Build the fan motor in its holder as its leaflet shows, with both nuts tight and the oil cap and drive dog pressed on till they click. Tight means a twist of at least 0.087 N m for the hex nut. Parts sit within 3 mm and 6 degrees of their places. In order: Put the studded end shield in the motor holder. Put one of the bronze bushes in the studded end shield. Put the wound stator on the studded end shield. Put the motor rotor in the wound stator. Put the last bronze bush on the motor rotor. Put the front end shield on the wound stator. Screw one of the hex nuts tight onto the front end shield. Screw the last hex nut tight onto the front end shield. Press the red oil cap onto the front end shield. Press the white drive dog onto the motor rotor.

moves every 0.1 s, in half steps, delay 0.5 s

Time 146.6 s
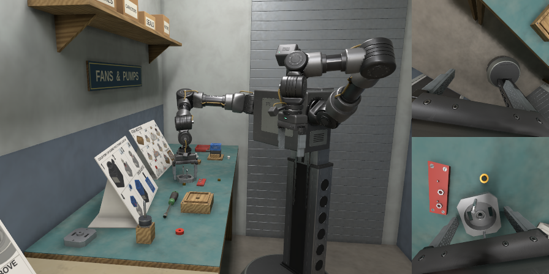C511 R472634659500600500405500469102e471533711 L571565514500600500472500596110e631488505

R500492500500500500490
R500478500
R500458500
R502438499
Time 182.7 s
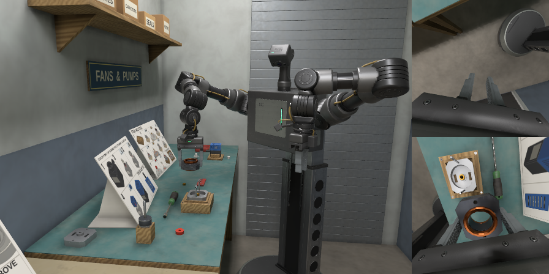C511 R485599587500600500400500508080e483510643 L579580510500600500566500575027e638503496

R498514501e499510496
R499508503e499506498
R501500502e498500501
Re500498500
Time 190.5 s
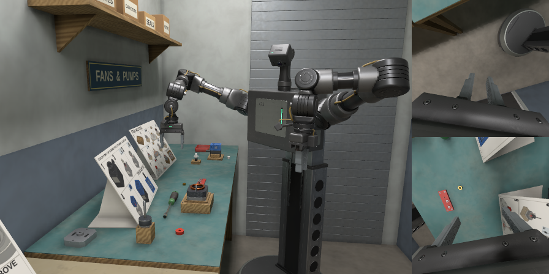C511 R454593663500600500401500514094e472507719 L579580510500600500566500575027e638503496

hold
hold
hold
hold
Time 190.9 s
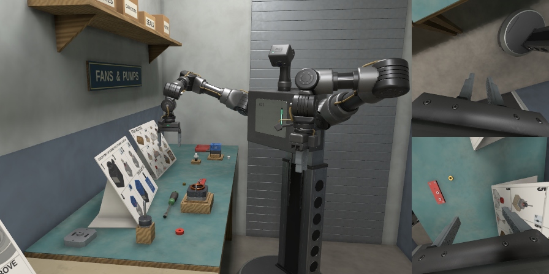C511 R451593670499600500401500514094e473508725 L579579510500600500566500575027e638503496

R499500498
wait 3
R500500500 B502500496
B508500484
B515500467
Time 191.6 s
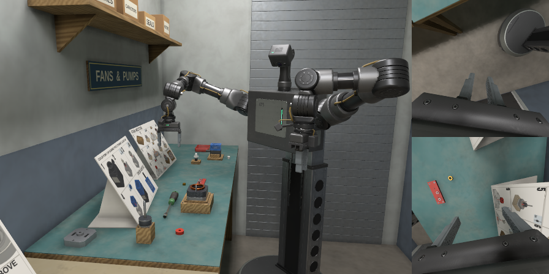C511 R451593669499600500401499514094e473507724 L579580510500600500566500575027e638503496

R497504502 L493500500 B523499451
L489500502 B528498439
R495504503 B531498434
B531498435
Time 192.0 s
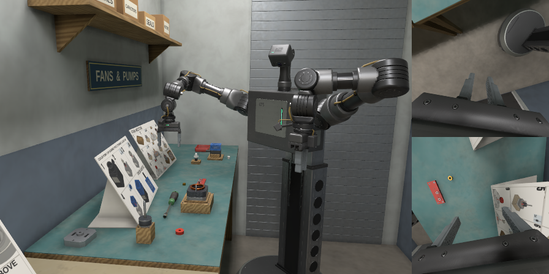C511 R451593671499600500401499515094e473507726 L576579510500600500567500574027e634503494

B530498438
R503498501 B525499448
B518499463
R502498499 B510500479
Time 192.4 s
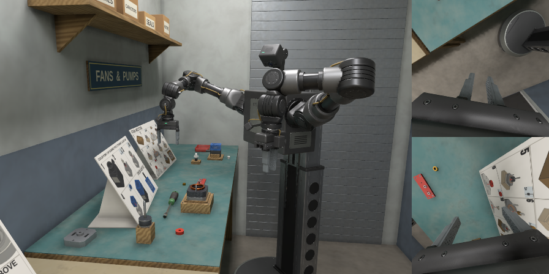C511 R447594692500600500405499532094e478508742 L543580512500600500579500562027e598503487

L508498497
R504496495 L509498496
hold
hold
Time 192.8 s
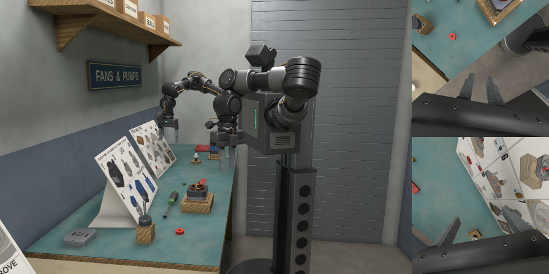C511 R446594712500600500411500546094e485508756 L512580518500600500587500549027e563502485

hold
hold
hold
hold
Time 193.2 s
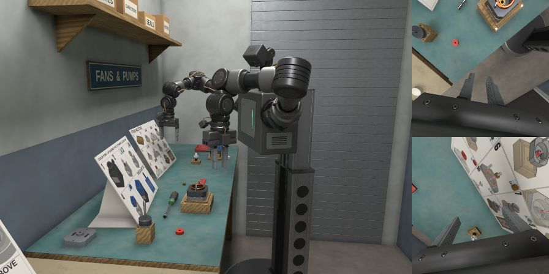C511 R447593713499600500412499547094e486508757 L511579519500600500588500548027e561503485

hold
hold
L486508497500500500504
L468520492
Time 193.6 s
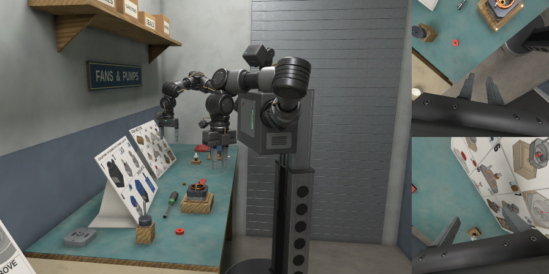C511 R446593713499600500412499547094e486508756 L511579519500600500588500548027e561503485

L444536484
L421548478
L398548471e419502526
L382540469500500500504
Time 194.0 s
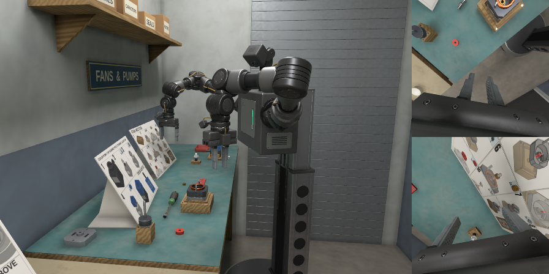C511 R446593713499600500412499547094e485508756 L509580518500600500588500548031e560503485

L373524466
L371512463
L368502462e400502563
L369500464498500504503
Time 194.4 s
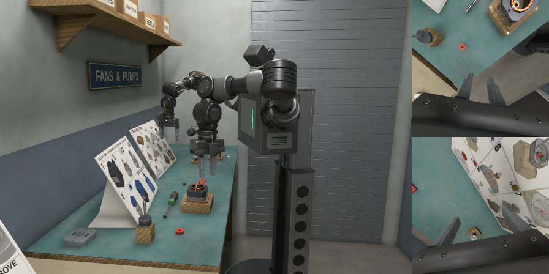C511 R446593713499600500412499547094e486508757 L492590513501600501588499548035e548504488

L384504468
L410512475e420538560
L441518483e445536541
L467522490
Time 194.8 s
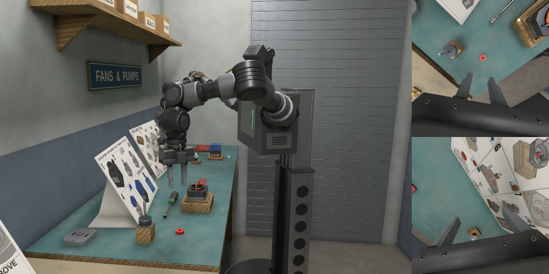C511 R446593713499600500412499547094e486508756 L465592505501600501588498548038e526505499

L487518494
L496514498
L500506500
hold
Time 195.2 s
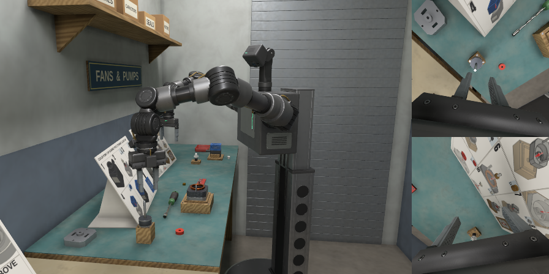C511 R446594713500600500412499547094e486508757 L449595501501600500588499548038e509511511

hold
hold
hold
hold
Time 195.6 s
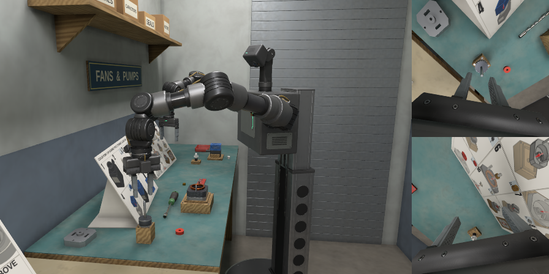C511 R446593713499600500412499547094e486508756 L448598500500600500588500548038e508513512

hold
L498498501
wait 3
L503508501
L504520502
L504534502502500499500
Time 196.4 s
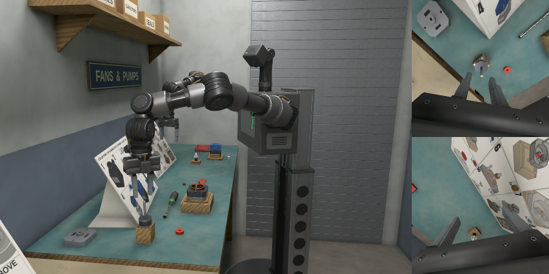C511 R446593713499600500412499547094e486508756 L447597500500600500588500548038e508513512

L504542502e498534489
L503548501e497538488
L502546499
L500536500
L500524500
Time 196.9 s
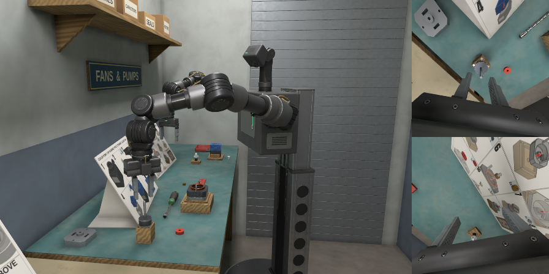C511 R446593713499600500412499547094e486508756 L448601501500600500588500548038e508515511

L501514502
L500508500
hold
hold
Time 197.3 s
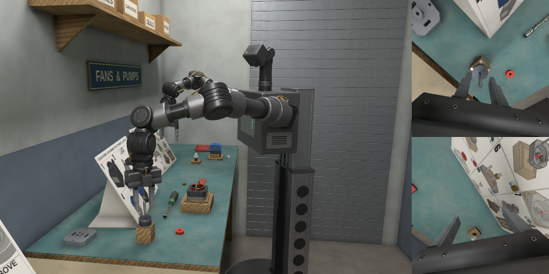C511 R446593713499600500412499547094e485507757 L448611501500600500588499548038e507522510

hold
L501500502500500500462
hold
hold
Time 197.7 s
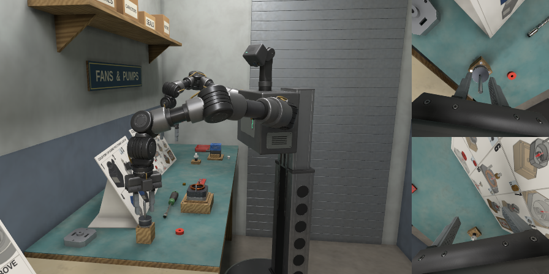C511 R446593713499600500412499547094e485507756 L448613501500600500588500548038e507524509

hold
hold
hold
L500488500
L500470500
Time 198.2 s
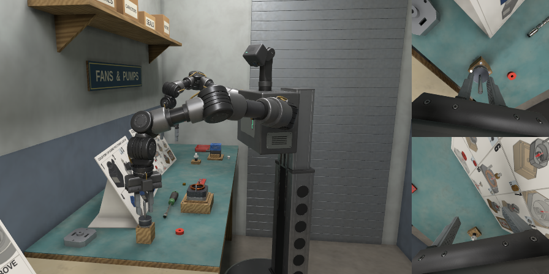C511 R446593713499600500412499547094e485507756 L448613501500600500588500548009e507523509

L500442500
L501414502
L502412503
L501430502
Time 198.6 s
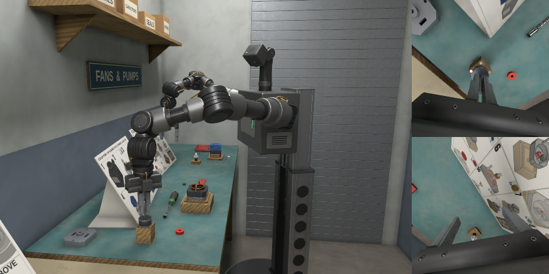C511 R446594713499600500412499547094e485507756 L448612501500600500588500548008e507523509

L500458500
hold
L500494500
hold
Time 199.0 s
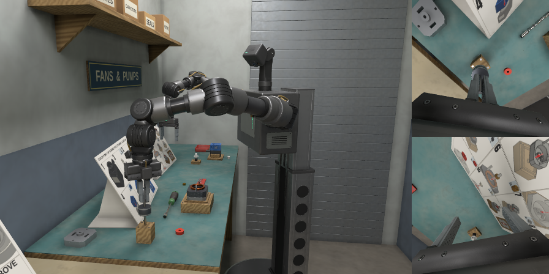C511 R446593713499600500412499547094e485507756 L448598501500600501588500548008e508515510

hold
hold
L500498500
L503494505
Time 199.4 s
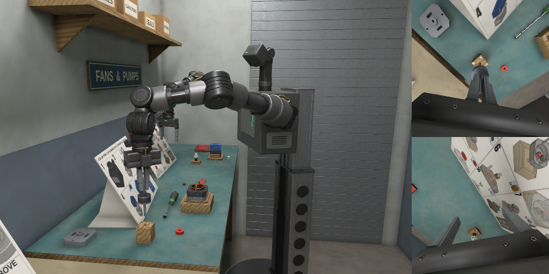C511 R446594713500600500412499547094e485507756 L448593501500600501588499548008e508512512

L511484517
L523470535
L539456556500498500500e537460480
L551450574e545446485
L558454589500498500500e543448486
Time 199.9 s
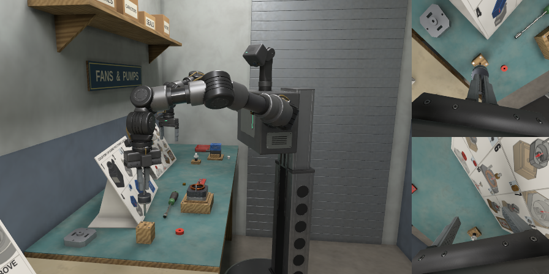C511 R446594713500600500412499547094e485507756 L448593501500600500588499548008e508512512

L563468597e538454492
L565480603502498499500e529462498
L569492605502496499500e519474500
L570496607e508484505
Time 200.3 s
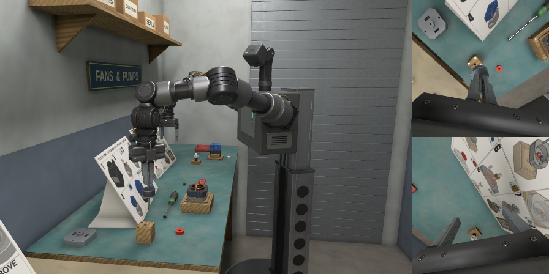C511 R446594713500600500412500547094e486508756 L454586510500600500587500549008e516504508

L571498609e498486511
L569498610501498497500e488486522
L568498608e482484531
L566504605502498499500e476484537
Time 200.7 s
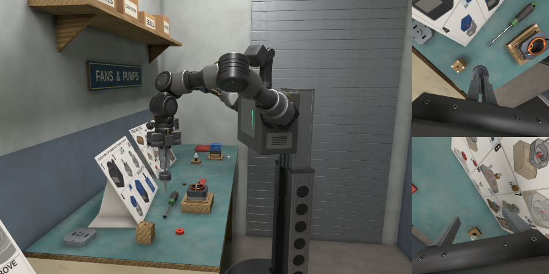C511 R446594713500600500412500547094e486508756 L466581530500600500587501550008e522497507

L557514592502498499500
L545528569
L528544544
L513552520
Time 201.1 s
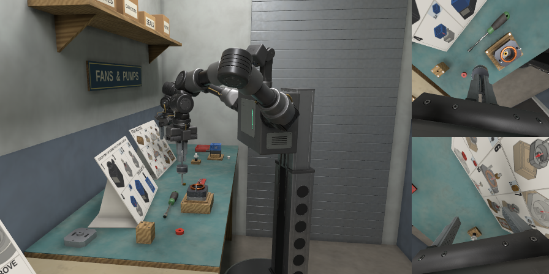C511 R446593713500600500412499547094e486508756 L480581552500600499586501551008e520494511

L504550507
L501538502
L501526502
L503514501
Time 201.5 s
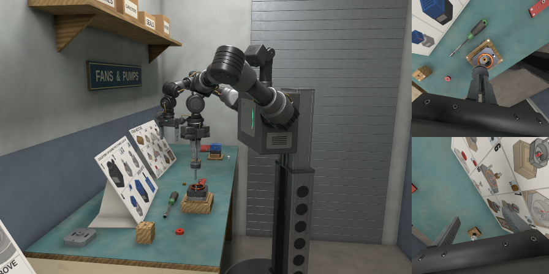C511 R446593713499600500412499547094e485508756 L491586570500600500585500552008e514494517

L500508500
L500502500
hold
hold
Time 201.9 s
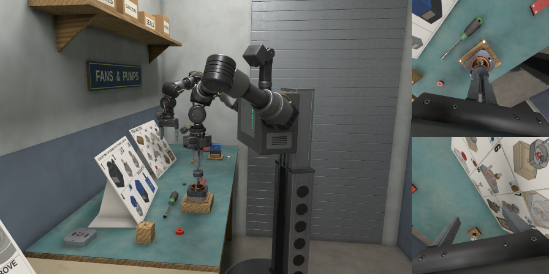C511 R446594713500600500412499547094e485508756 L491595571500600500585500552008e509500518

hold
hold
L500502500
L497506499
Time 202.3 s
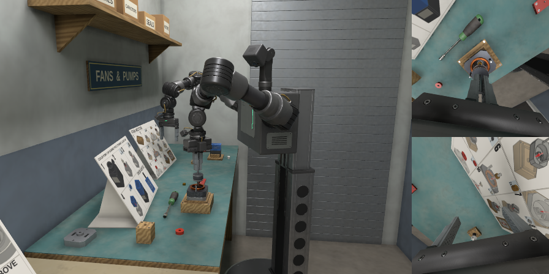C511 R446593713499600500412499547094e486508756 L491597571500600500585500552008e508501518

L497510499
L497508502
L498506501
L500504500
L502502499
L503500501
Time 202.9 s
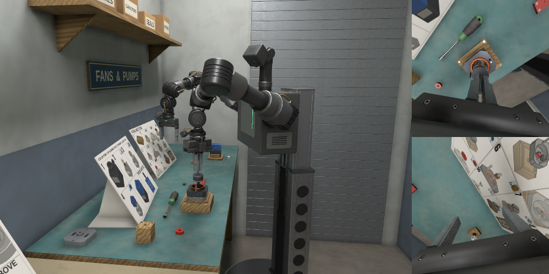C511 R446593713499600500412499547094e486508756 L491598571500600500585500552008e508503518

L501500502
L499500503
L498500501
L499500498
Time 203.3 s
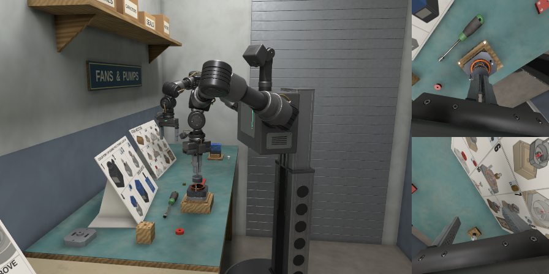C511 R446594713499600500412499547094e486508756 L490599571500600500585500552008e507504518

L501502497
L502504499
hold
hold
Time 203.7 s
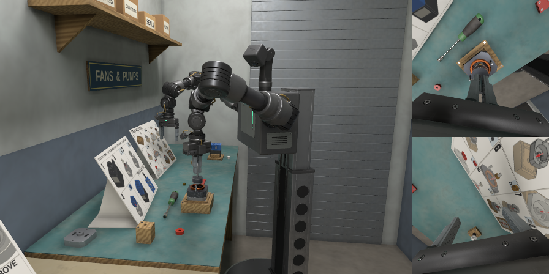C511 R446593713499600500412499547094e486508756 L490600571500600500585500552008e507504518

hold
L500506500e496500505
L500518500e492508505
L500530500e489520505
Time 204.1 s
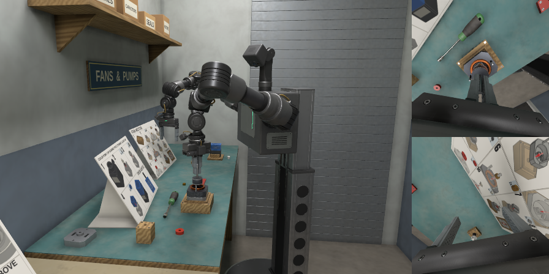C511 R446593713499600500412499547094e486508756 L490601571500600500585500552008e506505518

L500538500e488528503
L500538500
L500530500
L500518500
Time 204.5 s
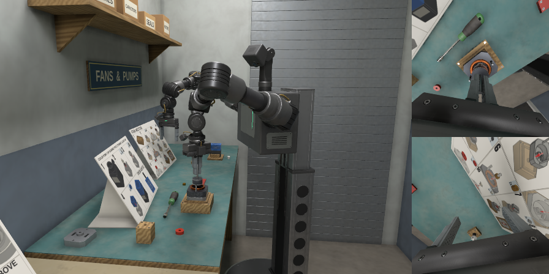C511 R446593713499600500412499547094e485507756 L490602571500600500585500552008e506505519

L500508500
L500502500
hold
hold
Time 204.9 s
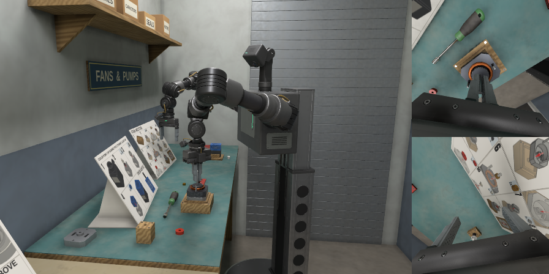C511 R446593713499600500412499547094e486508757 L490610571501600500585499552008e503511519

L500502500500500500522
hold
hold
hold
hold
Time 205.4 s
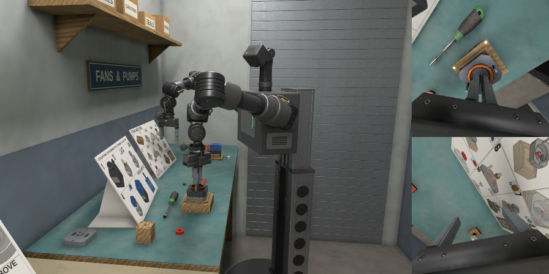C511 R446593713499600500412499547094e486508756 L490612571500600500585500552008e503512519

hold
hold
hold
L502486499
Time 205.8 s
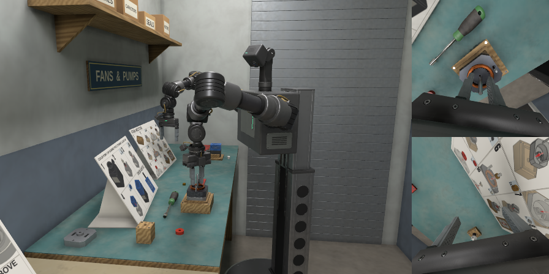C511 R446593713499600500412499547094e486508756 L490612571500600500585500552030e502513519

L502470499
L501448504
L499432513500500500504
L494424530
L489428553e502440547
L480446580e482450574
L476468602
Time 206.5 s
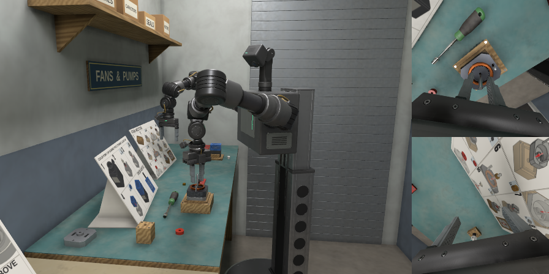C511 R446593713499600500412499547094e486508756 L490606571500600500585500552030e504508519

L473498613500500500500
L473524613
L474546610
L473560606501500502504e454544609
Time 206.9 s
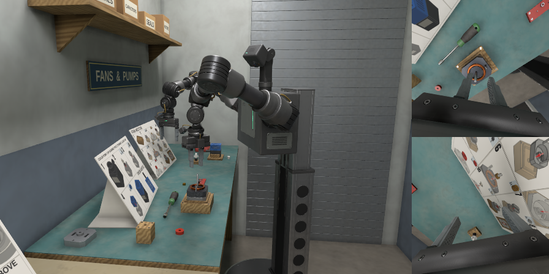C511 R446593713499600500412499547094e486508756 L488592581500600500585500552034e504497528

L475570605e461550609
L475570600
L474574603
L474572598
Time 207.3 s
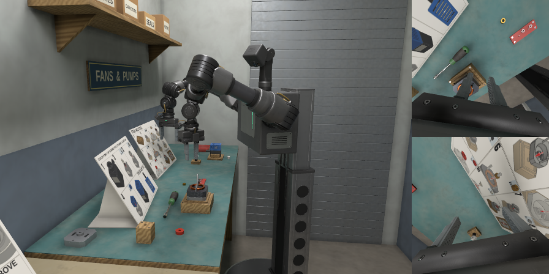C511 R446594713499600500412499547094e485508756 L482595604501600499585500552034e494500550

L480566582
L485558565
L491546537501500502503e500534543
L495536518
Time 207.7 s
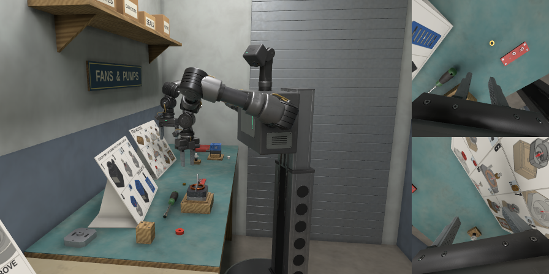C511 R446594713499600500412499547094e485507756 L476612629501600499585500552038e486512573

L496522505501500502497
L498514501
L500506500
hold
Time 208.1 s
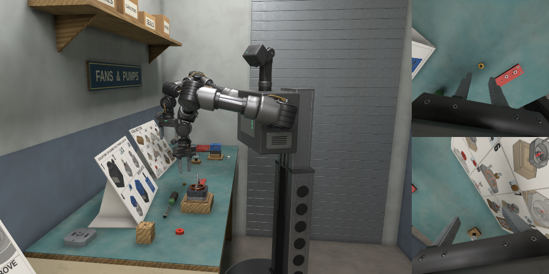C511 R446593713499600500412499547094e485507756 L473623640500600499585500552041e485522588

hold
hold
hold
L499510498
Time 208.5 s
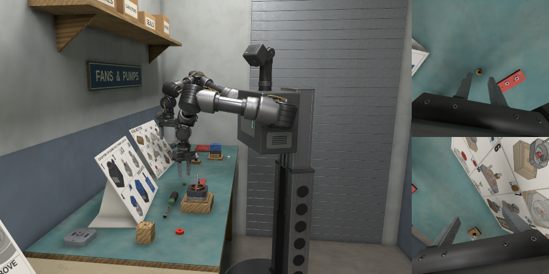C511 R446594713499600500412499547094e485507756 L473625641500600500585500552035e485525589

L498522497
L498536497
L498542497
L498536497
L499526498
L502516499e498524497
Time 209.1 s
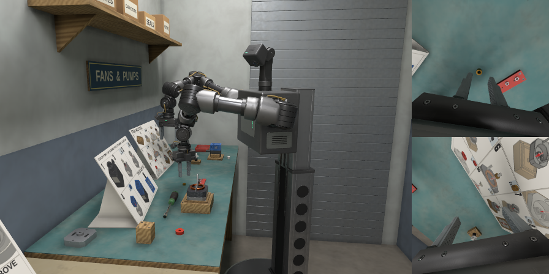C511 R446593713499600500412499547094e485507757 L473627641500600500585500552035e485526589

L502510499e497524492
hold
L500500500
hold
